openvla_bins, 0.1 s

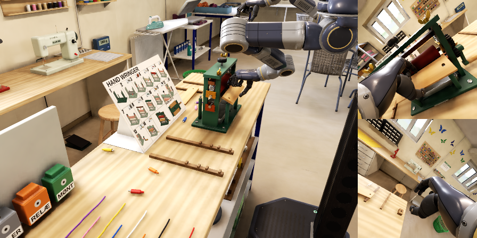R 345 -530 1463, -38 72 58, -82 -55 15, 41, tips 15 19 124, 23 75 125, 6 75 125, -10 41 66, -21 40 59. L 249 -127 1221, -37 72 58, 83 54 -14, 33, tips 15 -14 124, 15 -80 126, 7 -45 63, -10 -43 56, -22 -42 51. Base. Camera 600, 0 -88 -47

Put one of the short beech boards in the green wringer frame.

128 128 128 128 128 128 108 128 128 128 128 128 128 128 128 128 128 128 128 128 128 128 128 129 129 128 128 127 48 128 128 128 128 128 128 128 128 128 128 128 128 128 128 128 128 128 128
